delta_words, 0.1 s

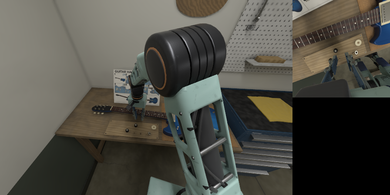R -48 554 423, 0 100 0, 98 0 -22, 32. Base. Head 15 42. Camera 687, 0 67 74, 100 0 0

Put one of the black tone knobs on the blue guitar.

R left 33 down 2 near 9 ccw 1 B500500500
